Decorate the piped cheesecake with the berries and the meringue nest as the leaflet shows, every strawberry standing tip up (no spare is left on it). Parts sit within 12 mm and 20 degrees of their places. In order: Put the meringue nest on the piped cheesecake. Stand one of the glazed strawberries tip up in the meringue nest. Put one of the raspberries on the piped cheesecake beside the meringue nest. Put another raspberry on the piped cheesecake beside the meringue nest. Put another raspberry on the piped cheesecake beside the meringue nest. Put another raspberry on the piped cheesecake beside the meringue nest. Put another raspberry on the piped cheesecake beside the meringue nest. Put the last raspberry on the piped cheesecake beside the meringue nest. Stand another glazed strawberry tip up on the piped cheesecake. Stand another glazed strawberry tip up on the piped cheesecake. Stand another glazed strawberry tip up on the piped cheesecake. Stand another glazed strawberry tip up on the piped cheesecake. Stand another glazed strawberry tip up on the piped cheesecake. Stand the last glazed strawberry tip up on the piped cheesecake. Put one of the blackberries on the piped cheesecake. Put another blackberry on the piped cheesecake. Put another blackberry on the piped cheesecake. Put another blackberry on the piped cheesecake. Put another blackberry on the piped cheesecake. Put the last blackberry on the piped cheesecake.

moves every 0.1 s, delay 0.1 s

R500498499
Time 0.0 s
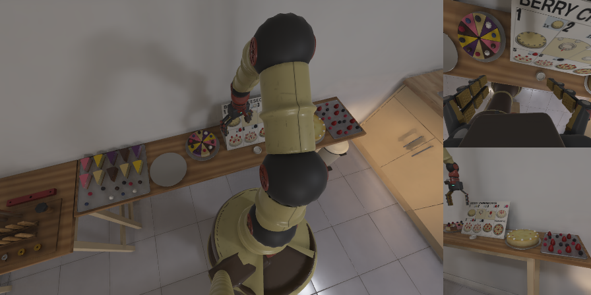C560 R517701401500600499587501550132e525550335

R500498499 B499497500
B496489500
B493478500
B490468500
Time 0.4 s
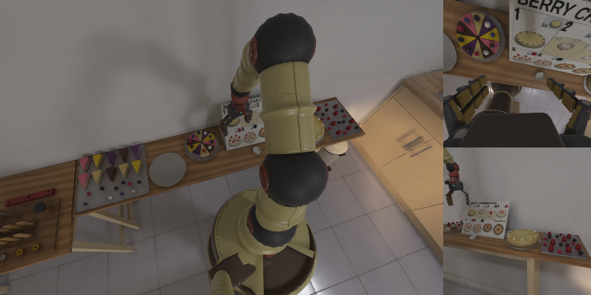C560 R518700401500600499587500550132e526550335

B487461500
B485456500
B484453500
B485454499
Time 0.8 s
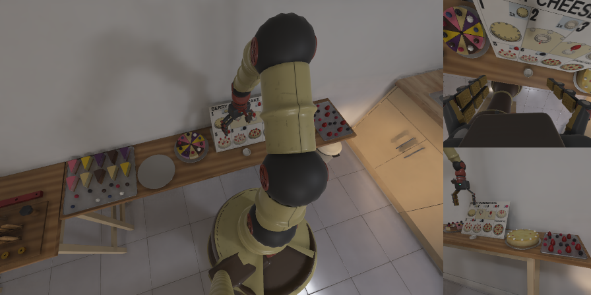C560 R517701401499600499587501550132e523550335

B486458499
B488465500
B491473500
B495484500
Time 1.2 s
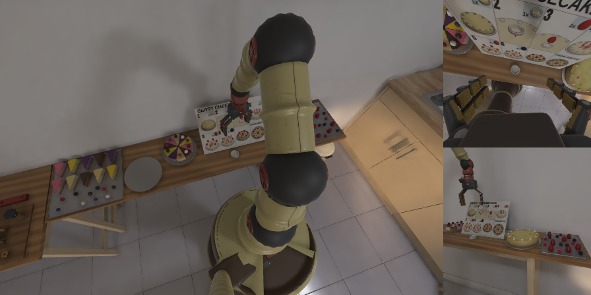C560 R515701401499600499587501550132e522550334

hold
hold
hold
hold
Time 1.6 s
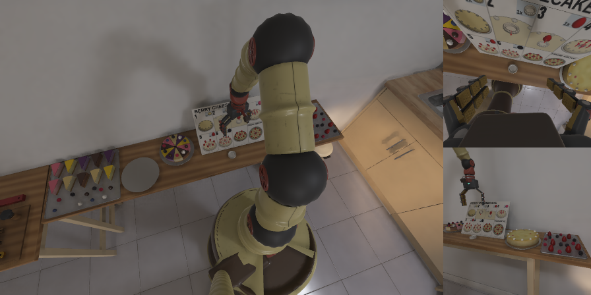C560 R516701401500600499587501550132e524550335

hold
hold
hold
hold
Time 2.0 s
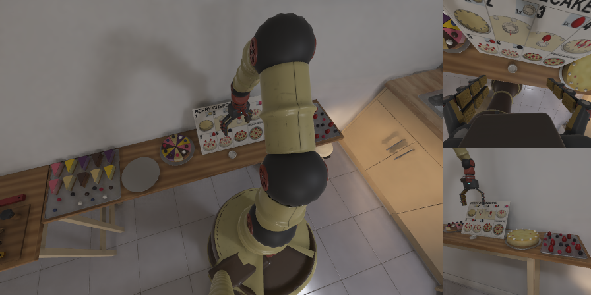C560 R517701401499600499587501550132e525550335

hold
R499492486500506500460
R498487474500512500460
R496486470501515500460
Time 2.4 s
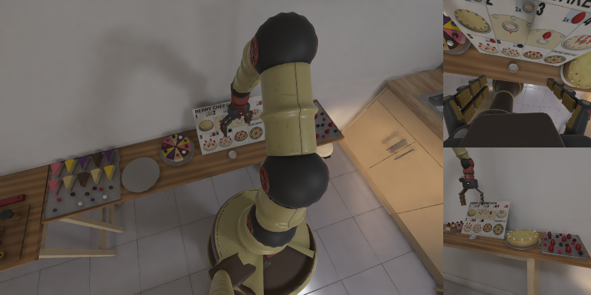C560 R517699397499600499589501545132e525549333

R494491475500514500500
R495495486499509500500
R497499496499504500460
R500500500499500500460
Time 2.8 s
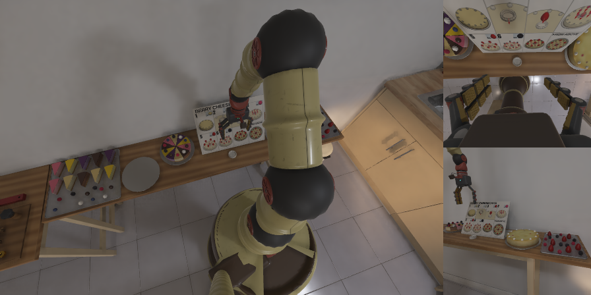C560 R515696391500600500596500529119e525544327

R501499500500500500460
R501498498500500500460
R501498497500500500468
hold
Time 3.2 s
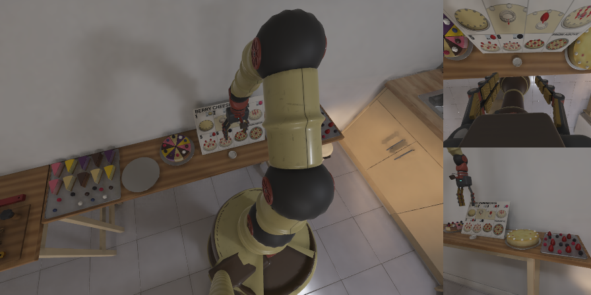C560 R515696390500600499596500529083e525544326

R500498499
hold
hold
hold
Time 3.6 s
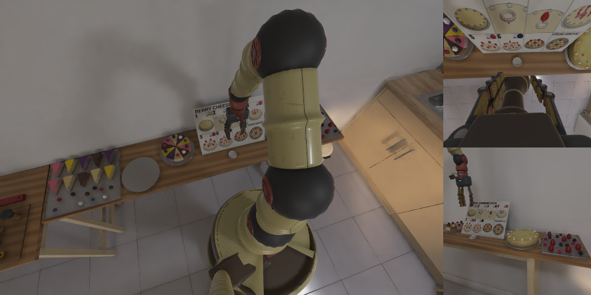C560 R515696390500600499596500529065e525544326

R501498498
R501497497
hold
hold
hold
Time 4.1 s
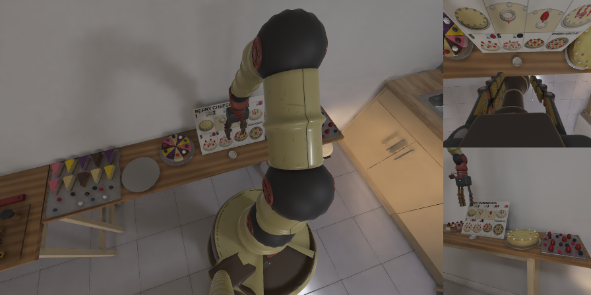C560 R515696390500600500596500529065e525544326

hold
R500501499
R500506499e499510503
R500513499e499516502
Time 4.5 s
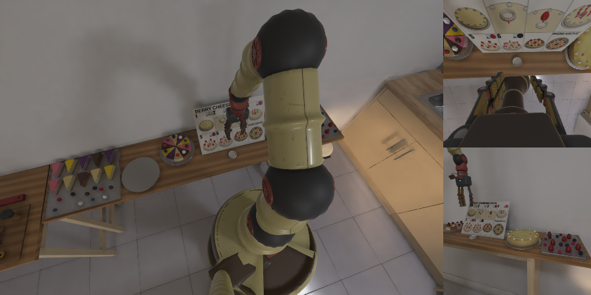C560 R515696390500600499596500529065e525544326

R501519498e499522502
R501522499e499524504
R500525499e499526506
R500524499e499525505
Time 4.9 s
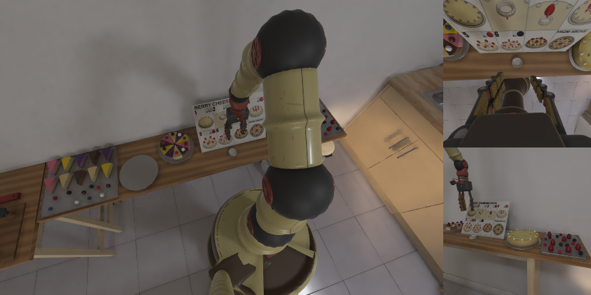C560 R515697390500600499596500529065e525543327

R500521499e499523503
R500518498e500522501
R500518498e499522502
R500518499e499522502
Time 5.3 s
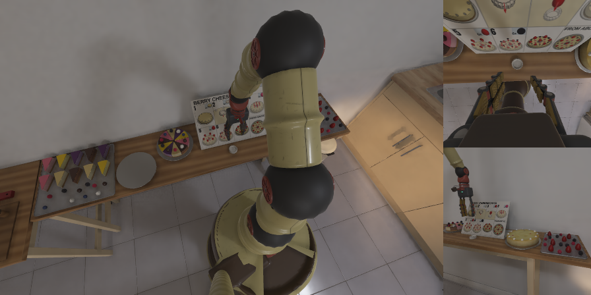C560 R515697390500600499596500529065e525544327

R501520499e499523503
R501521499e499523503
R500520499e499522503
R500519499e499522503
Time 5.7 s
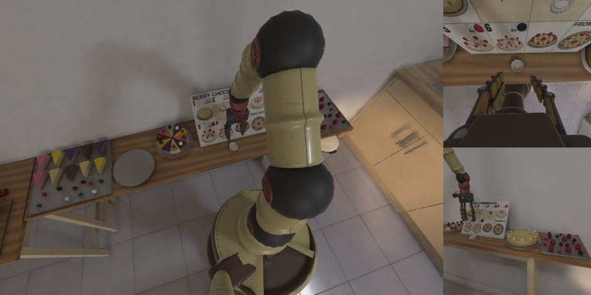C560 R515698390500600499596500529065e525544327

R500517499e499521502
R500518499e499521502
R500517499e499521502
R500519499e499522503
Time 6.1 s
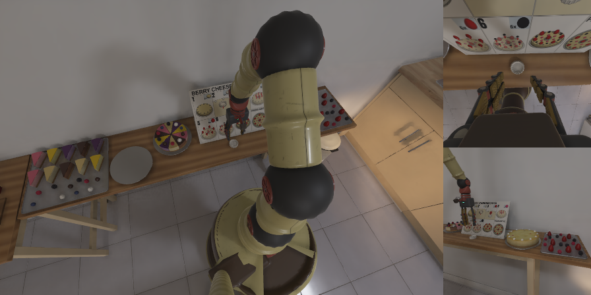C560 R515698390500600499596500529065e525544327

R500518499e499521502
R501518499e499521502
R501517499e500520502
R500515499e500519501
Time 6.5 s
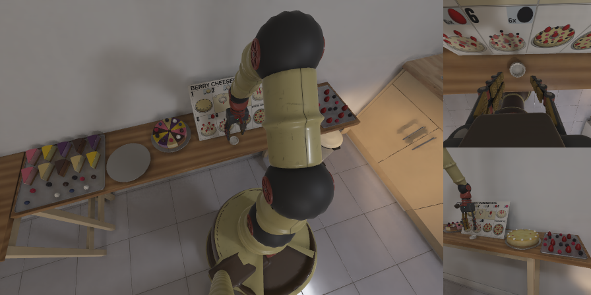C560 R515698390500600499596500529065e525544327

R500510499e500516498
R500504499
hold
hold
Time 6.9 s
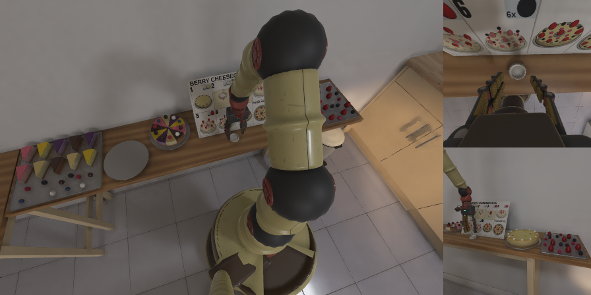C560 R515696390500600500596500529065e525544326

hold
hold
R500510502
R500519505
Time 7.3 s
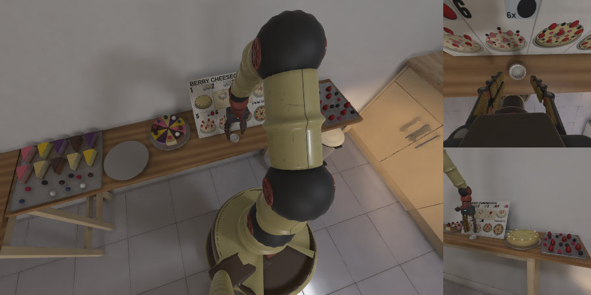C560 R515696390500600500596500529065e525545326

R501524504
R501519503501500501487
R501514499
R501509498
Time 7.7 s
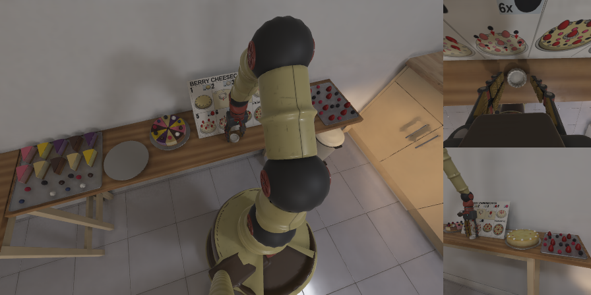C560 R515706392499600499596501529065e524550332

hold
hold
hold
R500499499500500500489
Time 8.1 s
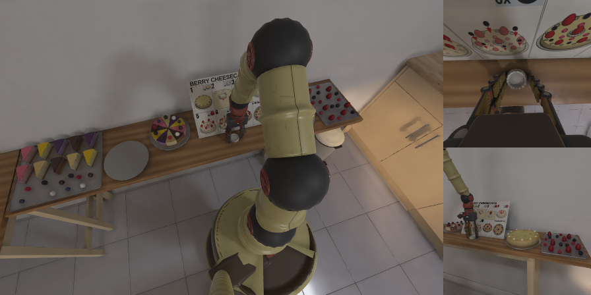C560 R515708392499600500596501529053e524551334

hold
hold
hold
R500497499
R500485499
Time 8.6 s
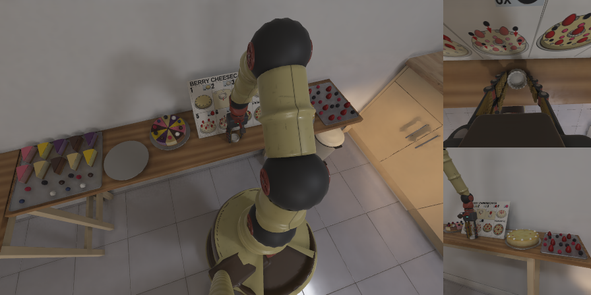C560 R515708392499600500596501529049e524551334

R501470498
R502455493
R503451487
R503459485
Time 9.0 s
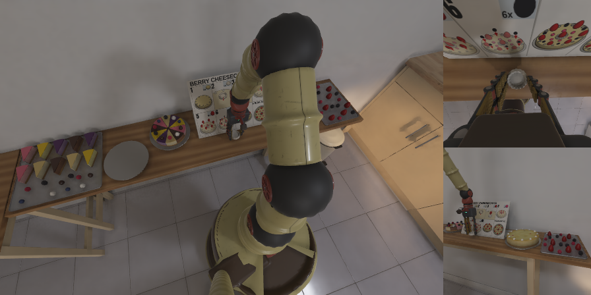C560 R515698390499600500596501529049e525545326

R503474486
R502489491
R501496498
hold
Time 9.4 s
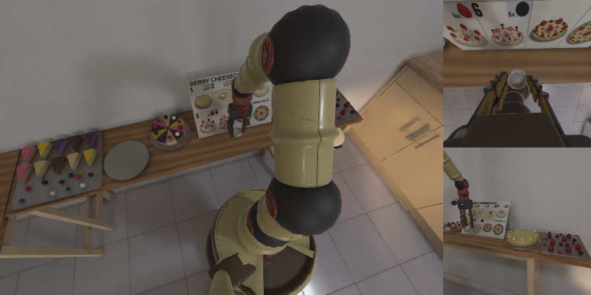C560 R516685387499600500596501529049e527538317

hold
hold
B499496500
B497490500
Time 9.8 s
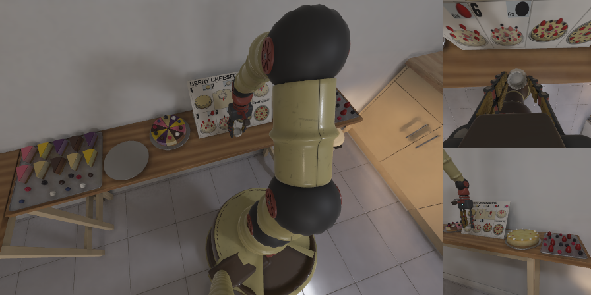C560 R516686386499600500596501529049e527539316

B494483500
B492476500
B490468499
B489462499
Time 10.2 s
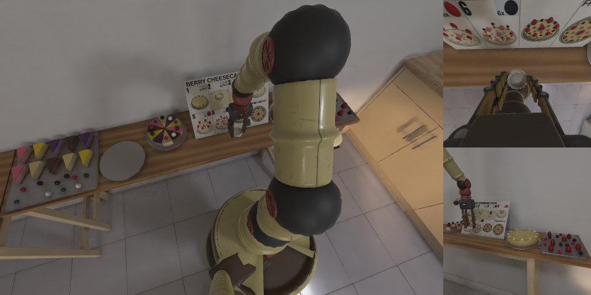C560 R517685386499600500596501529049e528538317

B487457500
B485452500
B484448499
B483445499
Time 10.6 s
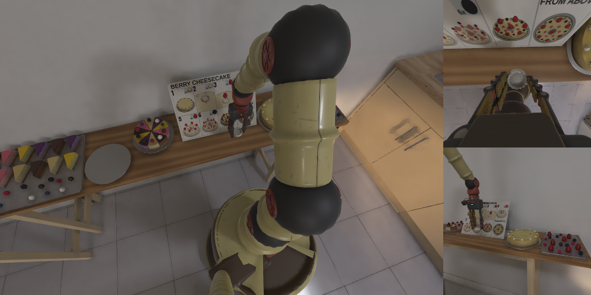C560 R517686386499600500596501529049e528539316

B482443499
B482442499
B482441499
B482442500
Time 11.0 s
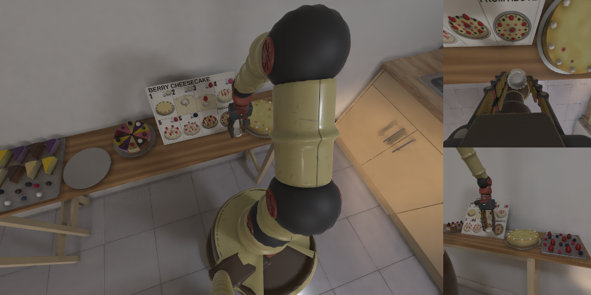C560 R516686386499600500596501529049e527539316

B482444500
B483446499
B484450499
B486455500
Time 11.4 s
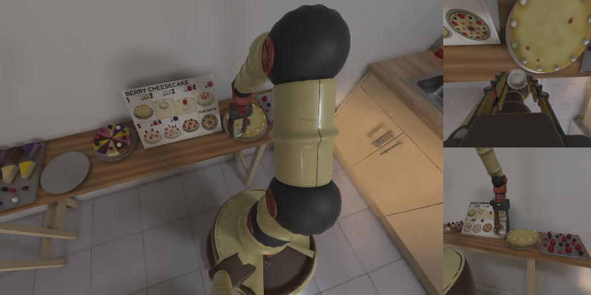C560 R516686386499600500596501529049e526539316

B488460500
B490465499
B491472499
B493479500
